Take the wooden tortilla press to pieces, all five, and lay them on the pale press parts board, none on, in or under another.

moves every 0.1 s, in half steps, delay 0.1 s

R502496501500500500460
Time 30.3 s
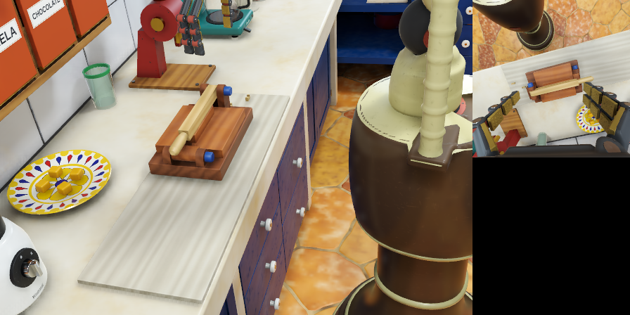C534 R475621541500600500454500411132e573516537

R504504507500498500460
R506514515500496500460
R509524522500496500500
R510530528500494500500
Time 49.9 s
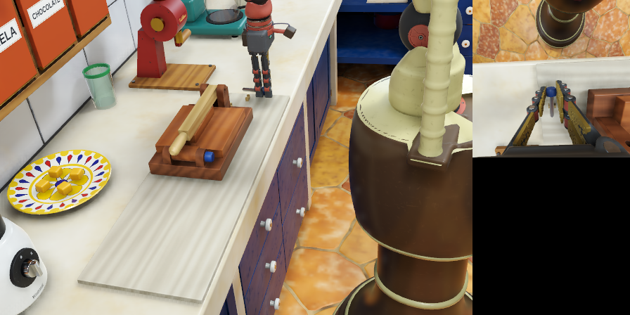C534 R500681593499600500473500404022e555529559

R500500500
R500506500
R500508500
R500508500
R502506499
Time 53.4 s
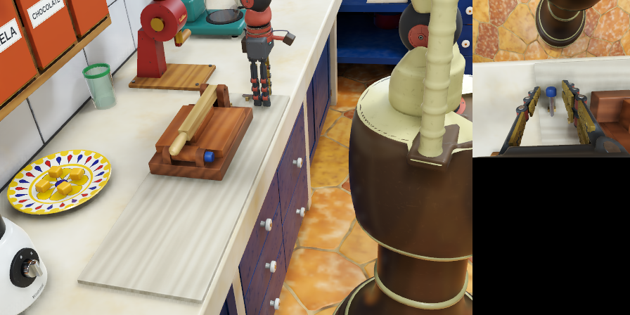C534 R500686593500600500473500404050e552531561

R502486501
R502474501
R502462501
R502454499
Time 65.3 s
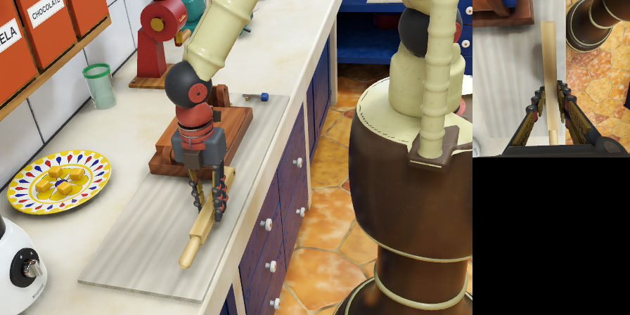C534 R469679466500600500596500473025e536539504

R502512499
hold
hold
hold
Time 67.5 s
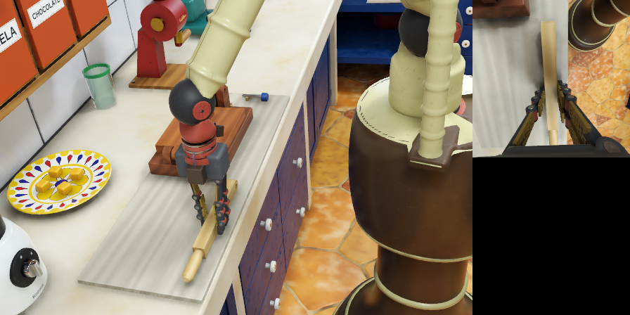C534 R469686466499600500596501473025e534542503

R502498501
R502498501
R502500501
R502496501
hold
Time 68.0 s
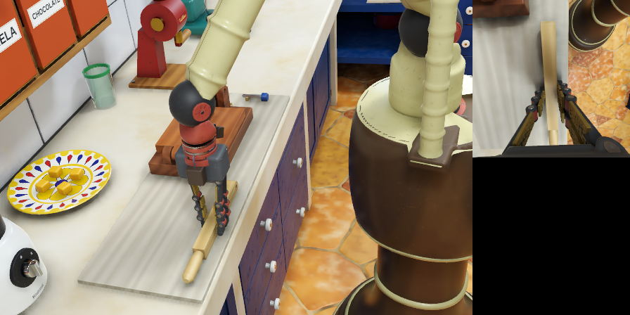C534 R469686466499600500596501473025e534542503

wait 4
R504496501500500500515
R502496499500500500513
R502496499
hold
hold
hold
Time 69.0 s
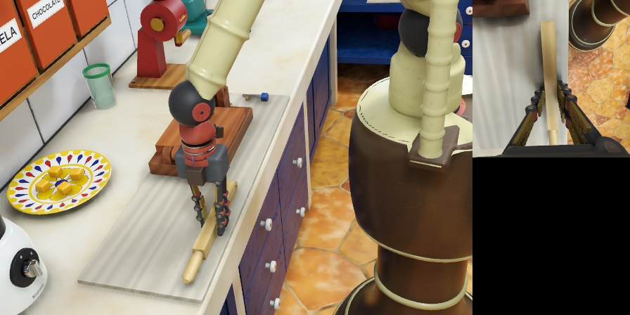C534 R469686466499600500596500473031e534542503

hold
hold
hold
R502492501
R504486501
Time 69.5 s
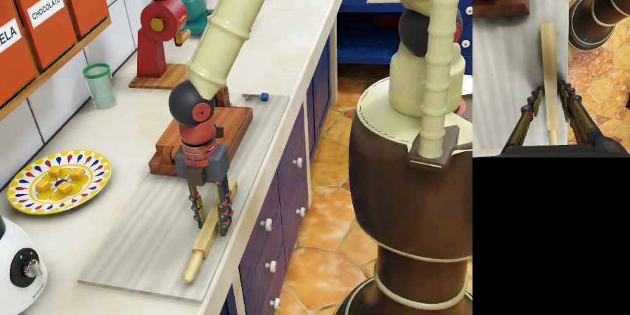C534 R469686466500600500596500473038e534542503

R504476501
R504466501
R502456501
R502448499
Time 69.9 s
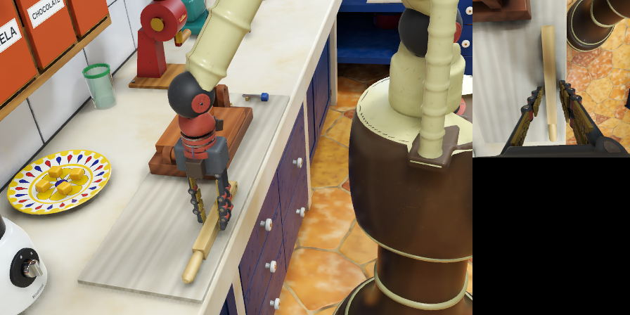C534 R469681466499600500596501473038e536540504

R502462499
R504484501
hold
hold
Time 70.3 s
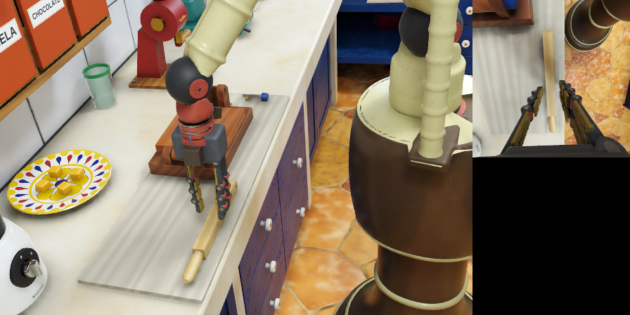C534 R469675466499600500596501473038e539537505

R502492501502506501493
R503486503505510503500
R501482504505514503500
R500480506505516503500
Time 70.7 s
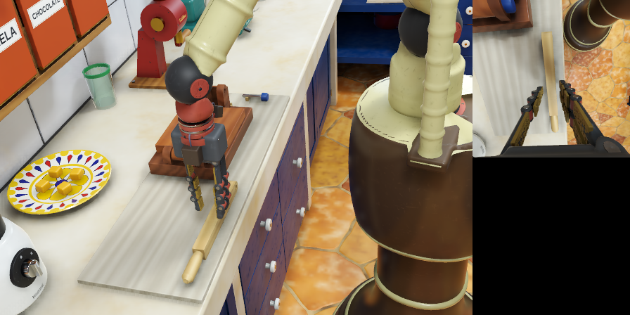C534 R469673466498600503594503467038e540536505

R500478508507518504500
R501478510508518506500
R501480512508520506500
R503480516507524504500
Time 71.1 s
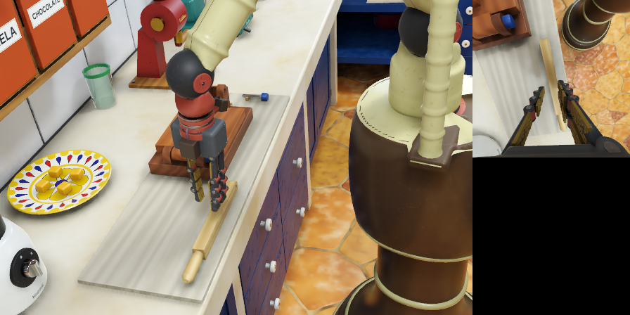C534 R468670468496600509588508454031e542535505

R499478519510526505500
R498478521510526505500
R501480525510526505500
R502480529512528507500
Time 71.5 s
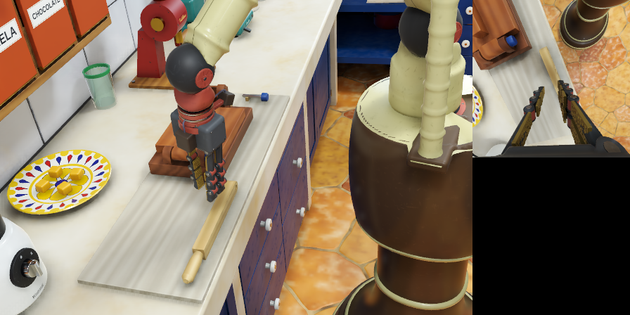C534 R468666473495598517577515438031e543534506

R500484529512530507500
R500486529512530507500
R499490532512530507500
R499490532512532507500
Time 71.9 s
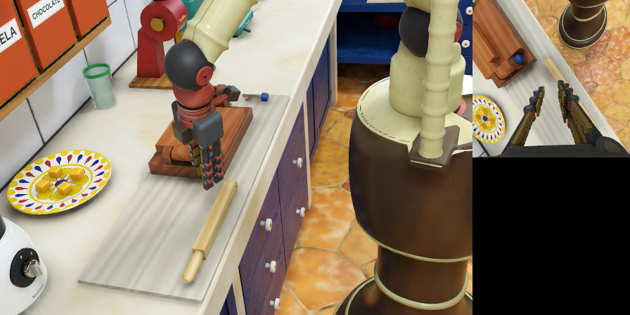C534 R467663480494596527560525424031e543534505

R501490533512532507500
R502490535512532507500
R502494535512532507500
R501496533512530507500
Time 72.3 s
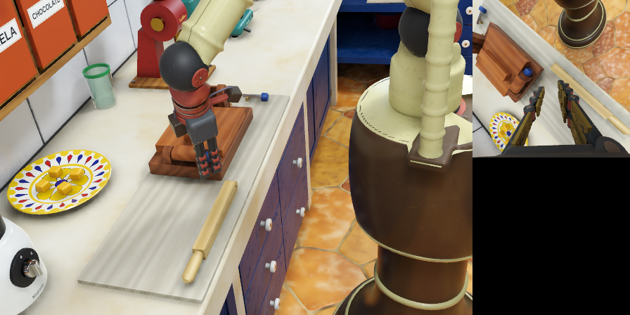C534 R467662486497594535541533415031e542534505

R501498531512530507500
R501500531512530507500
R503504532512530507500
R503504530512530505500
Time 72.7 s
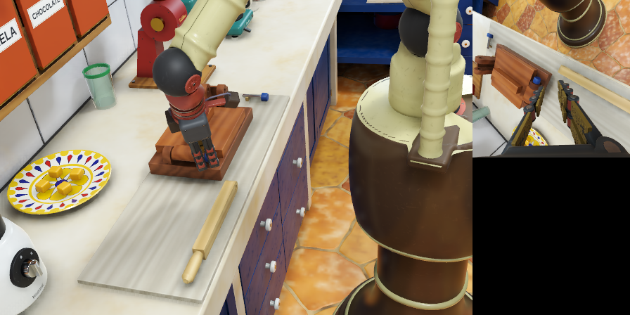C534 R467663494503589545516544411031e538537505

R502504529510528505500
R504504526511526507500
R507506525510524505500
R507508523510524505500
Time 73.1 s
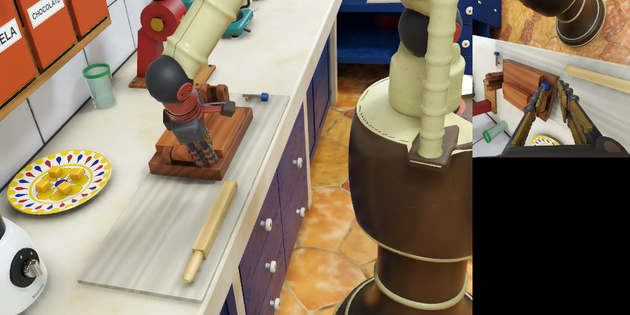C534 R467665500509586550496551414031e534540504

R504510520508522506500
R505510517507520504500
R506510515507518504500
R506508513505514503500
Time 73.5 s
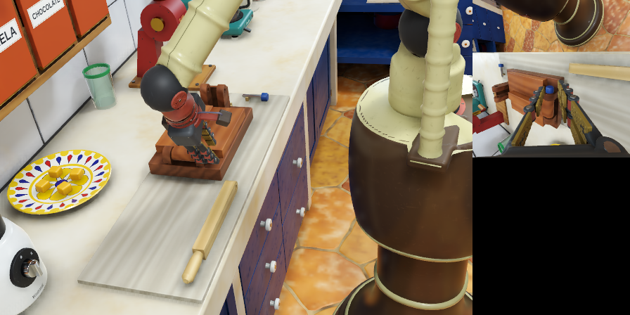C534 R468667503515583553481555419031e531543504

R505506509502508501500
R505504509
R504502505
hold
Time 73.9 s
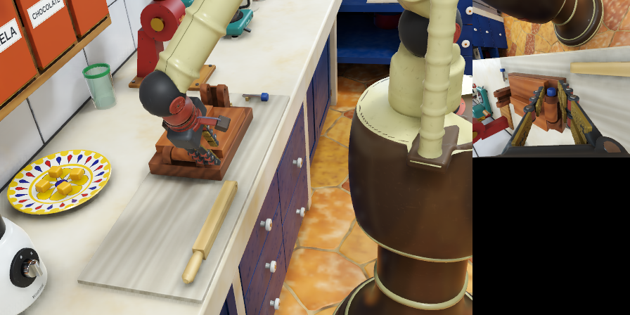C534 R468669505516583554478556420031e530544504

hold
hold
R504500505
R504504507
R505506509
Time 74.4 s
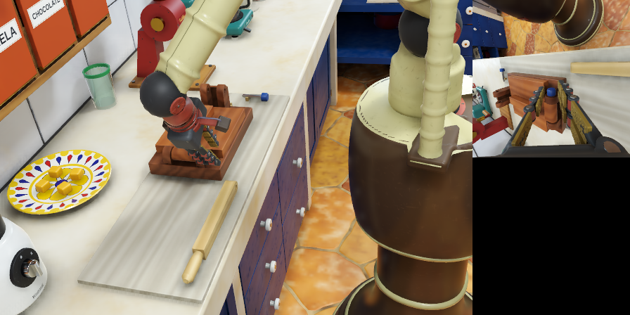C534 R468670505516583554478556420031e529544504

R504504507
R504506507
R504506507
R507506508
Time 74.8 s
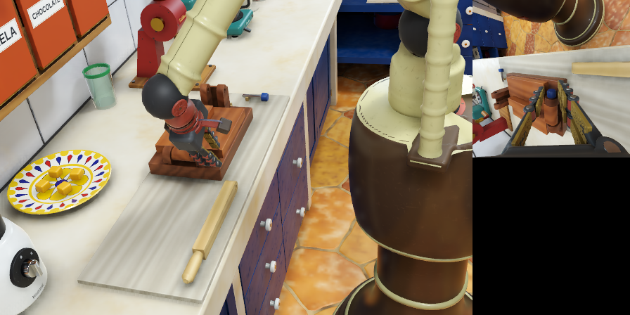C534 R469672507516583554478556420031e529545504

R507506508
R504506507
R504506507
R504506505
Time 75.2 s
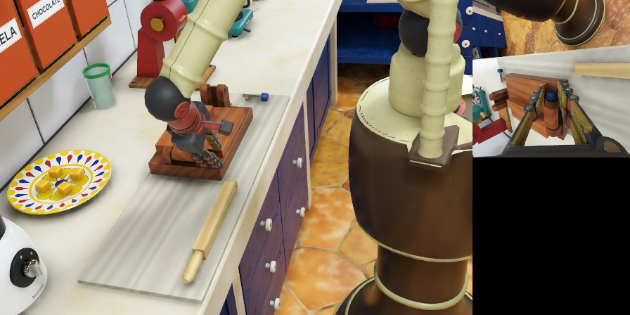C534 R469674508516583554478556420031e528545505

R506504505
hold
R502496501
hold
hold
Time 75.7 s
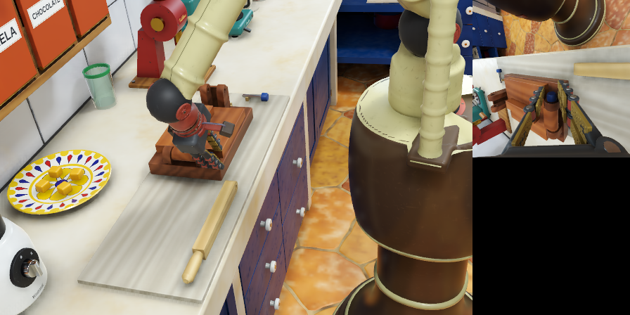C534 R469675509516583554478556420031e528546505

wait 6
R502496501500500500496
hold
hold
R504496501501500502506
hold
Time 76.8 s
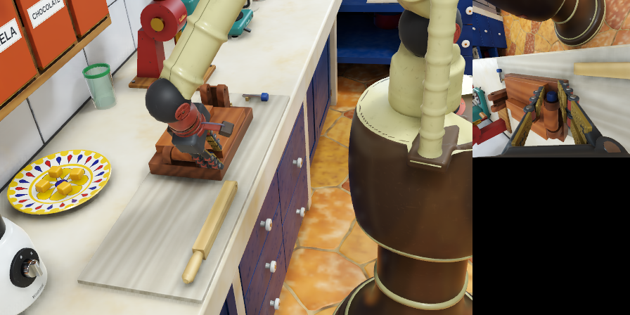C534 R469675509516583554478556420028e528546505

hold
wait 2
R502498501
hold
R502498501
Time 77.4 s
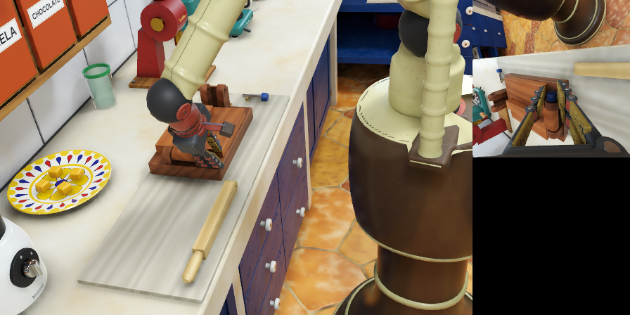C534 R469675509516583554478556420027e528546505

R502498501
hold
R504500501
hold
hold
hold
R505500503
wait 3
R505502503
hold
R502496501
hold
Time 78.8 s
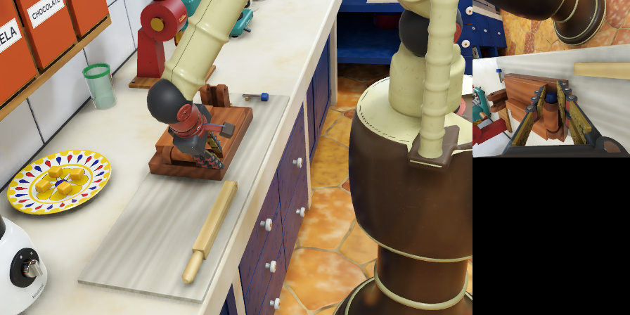C534 R469675509516583554478556420027e528546505

hold
hold
hold
hold
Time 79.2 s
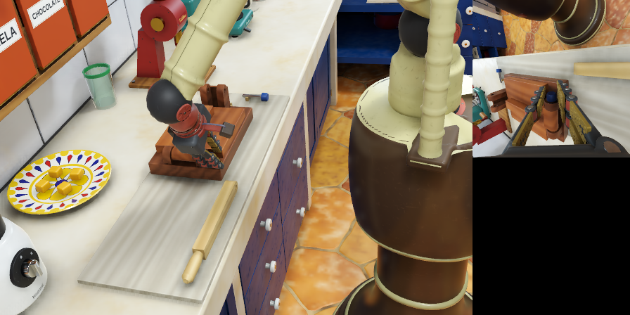C534 R469675509516583554478556420027e528546505

hold
hold
R502498501
hold
hold
hold
R502498501500500500473
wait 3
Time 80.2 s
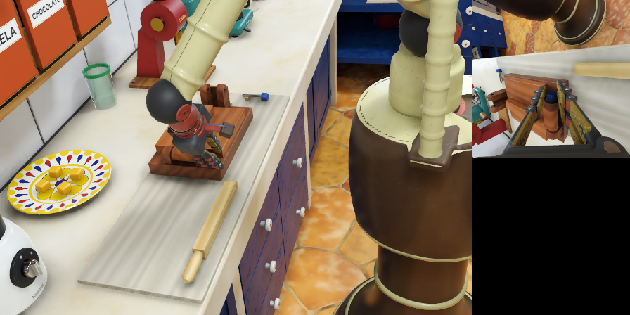C534 R469675509516583554478556420026e528546505

hold
hold
hold
hold
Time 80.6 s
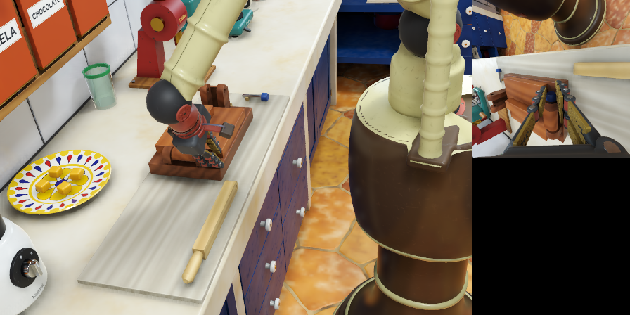C534 R469675509516583554478556420021e528546505

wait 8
R504496501
R506496500
R508496500
R510496499
R511496501
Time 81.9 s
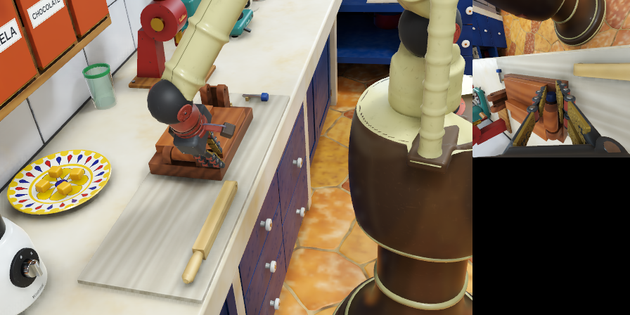C534 R470675509516583554478556420021e528546505

R511498501
R512496499
R514496498
R514496498
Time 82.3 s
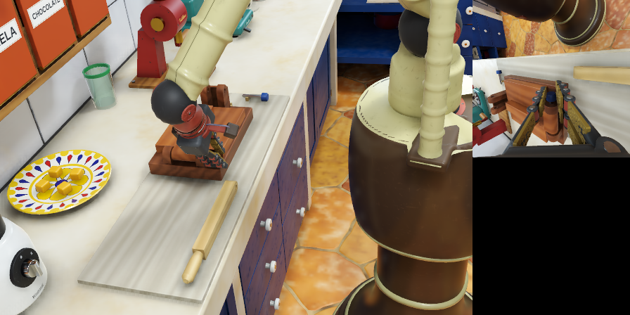C534 R472675508516583554478556420021e529545504

R512496499
R512496499
R514496498
R514496498
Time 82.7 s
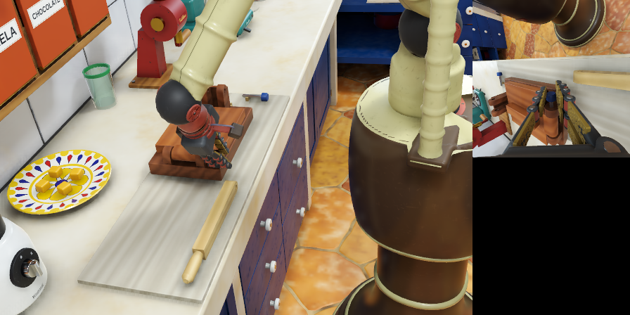C534 R474675508516583554478556420021e530544504

R512496499
R512498499
R515498500
R514496498
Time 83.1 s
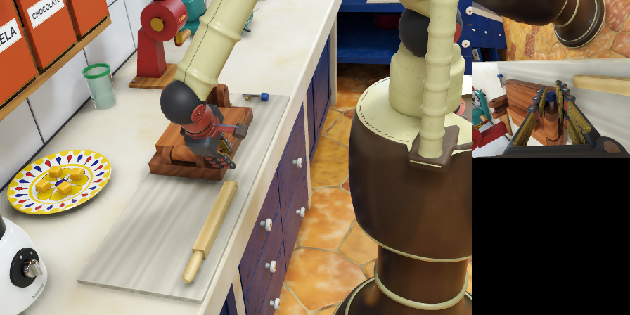C534 R476676507516583554478556420021e532544504

R514496498
R512498499
R510498499
R508496500
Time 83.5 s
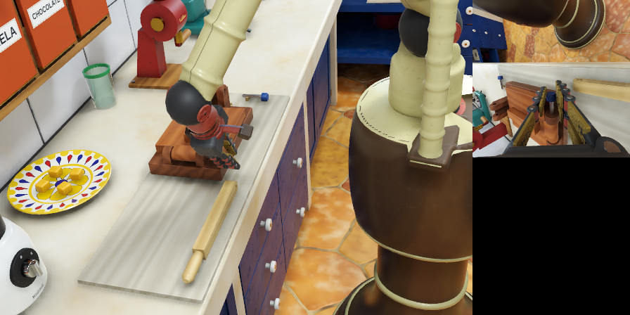C534 R479676506516583554478556420021e533543504

R506496500
R506496500
hold
hold
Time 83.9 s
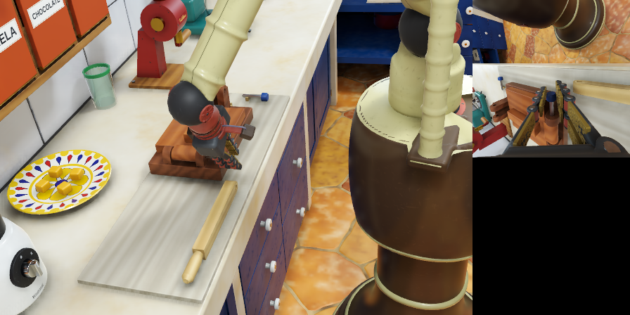C534 R479676506516583554478556420021e533543504

hold
R502498501500500500514
R502498501500500500512
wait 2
R502496501
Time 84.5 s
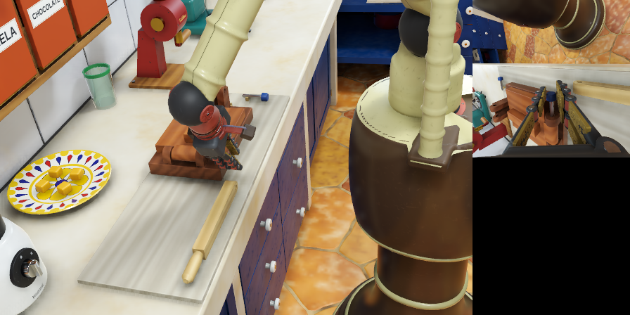C534 R479676506516583554478556420030e533543504

hold
R502496501496500501500
R501494502490500503500
R500494506483500505500
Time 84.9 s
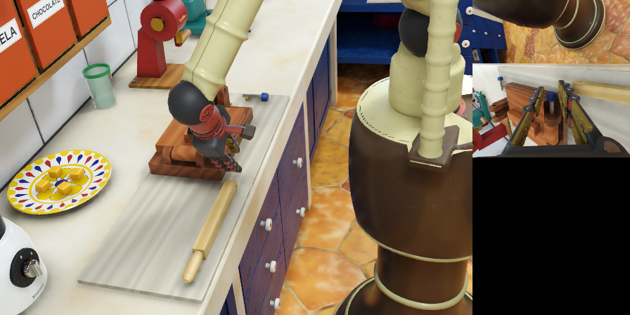C534 R479676506516583553478555420033e533543504

R498494509477500507500
R498496507471500509500
R496496507469500509500
R496496507467500510500
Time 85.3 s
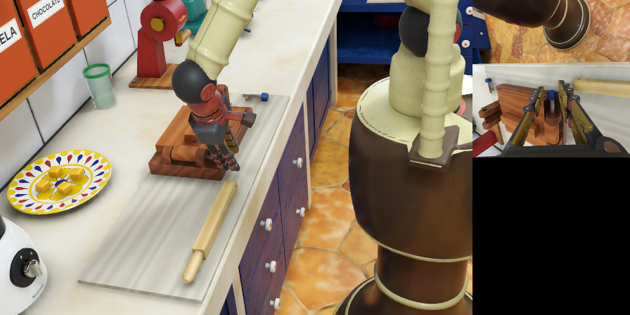C534 R478675507511591539476541412033e538537511

R496496507467500510500
R498498507469500509500
R497498505471500509500
R497498505475500507500
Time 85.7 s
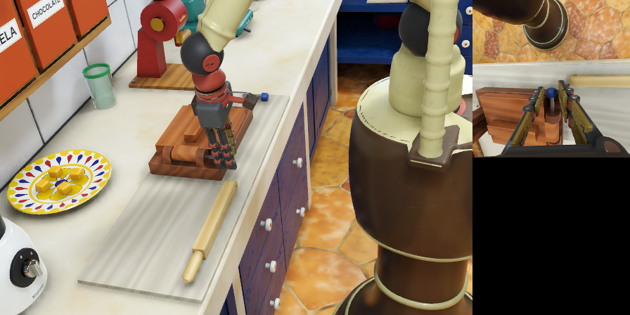C534 R477676509504599513474514405033e545532522

R497498505479500506500
R501498504487502504500
R501496502
R502496499498500501500
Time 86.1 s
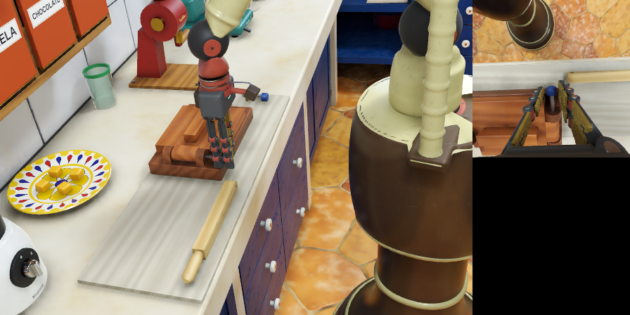C534 R476676510500600501473501404033e547531525

hold
hold
R504498501500500500496
R504500501
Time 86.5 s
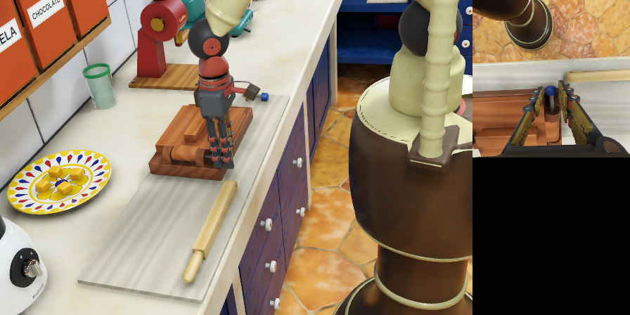C534 R476676510500600500473500404033e547531526

hold
R502498499500500500506
hold
hold
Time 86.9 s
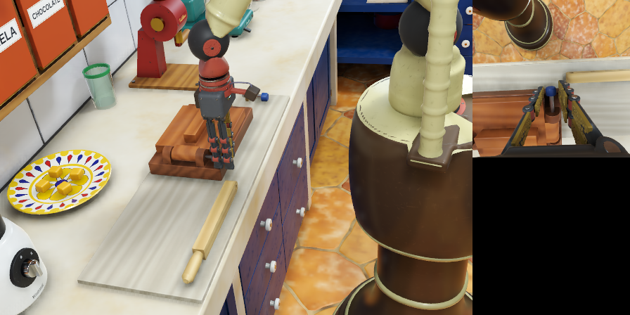C534 R476676510500600500473500404033e546531525

hold
hold
hold
R502498501501500502471
hold
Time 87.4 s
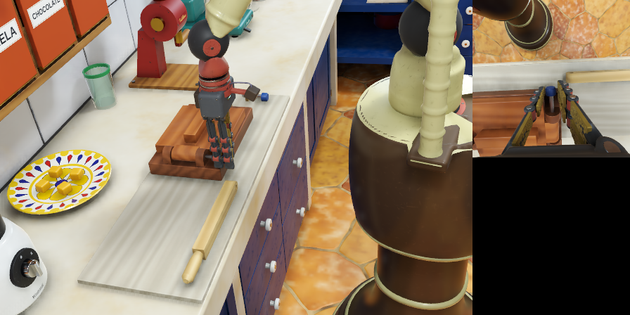C534 R476676510500600500473500404028e546531525

R504496501500500500500
hold
R502496501
hold
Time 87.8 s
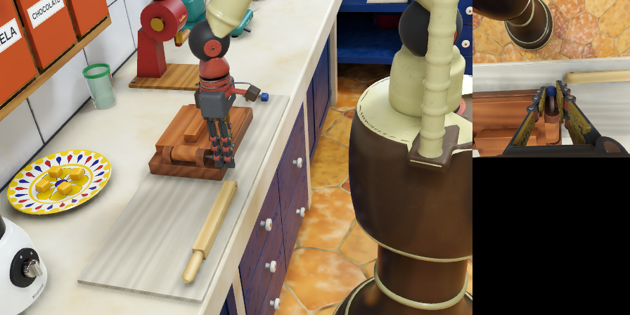C534 R476677510500600500473500404022e546531525

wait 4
R504496501
R506496500
R510496499
R514496498
R514496498
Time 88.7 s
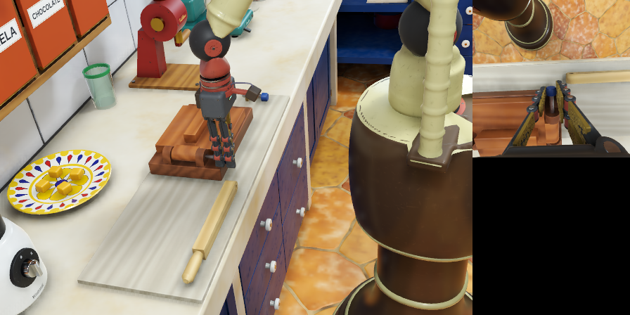C534 R477677509500600500473500404022e547530525

R514496498
R514496498
R514496498
R514496498
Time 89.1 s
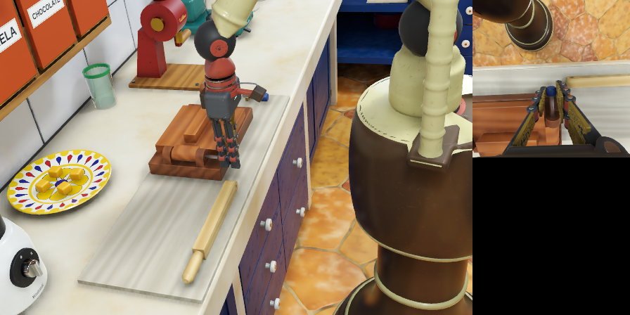C534 R480677509500600500473500404022e549530525

R514496498
R514496498
R512496499
R512494499
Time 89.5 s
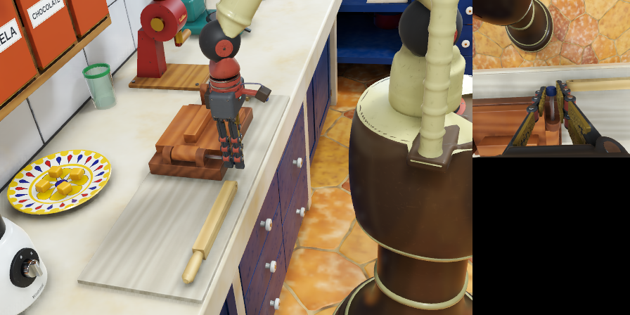C534 R482677508500600500473500404022e550529525

R514494498
R516496497
R514496498
R514496498
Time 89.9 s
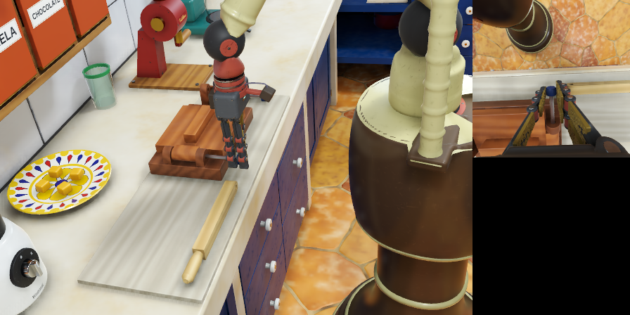C534 R484676507500600500473500404022e552529525

R514496498
R514496498
R512496499
R512496499
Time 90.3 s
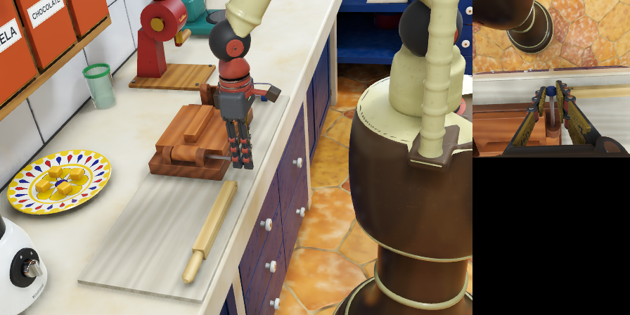C534 R487676507500600500473500404022e554528525

R514496498
R514496498
R512496499
R512498497
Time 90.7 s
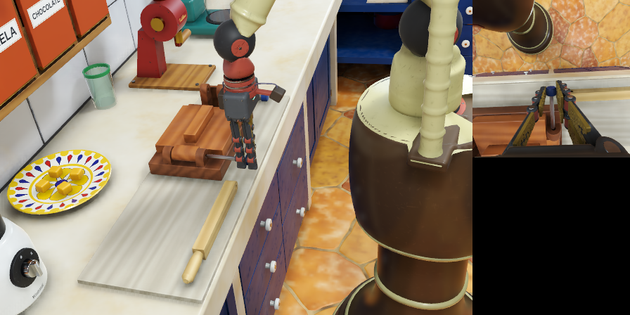C534 R489676506500600500473500404022e555528525

R513498496
R516496497
R516496497
R514496498
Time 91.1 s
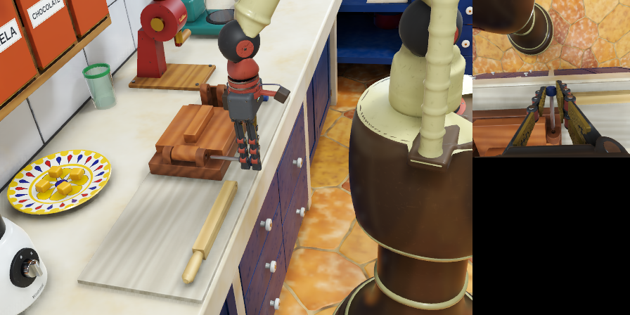C534 R492676505500600500473500404022e557527525

R510496499
R508496500
hold
R504498499
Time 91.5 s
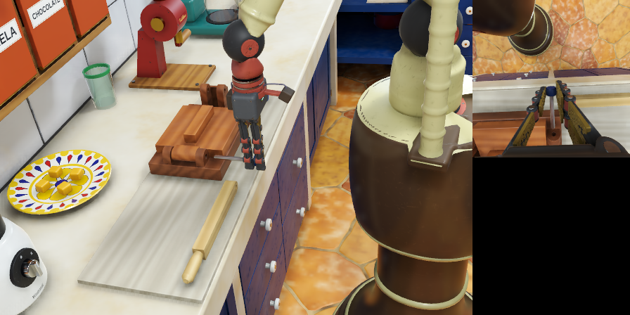C534 R494676505500600500473500404022e558527525

hold
hold
R503486503
R504476505
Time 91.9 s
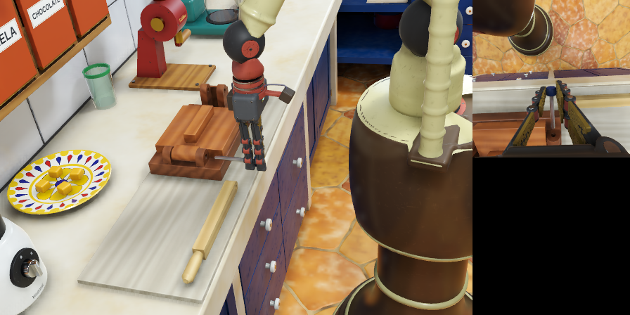C534 R494677504500600500473500404022e558527525

R505470509
R506470515
R511470522
R513474530
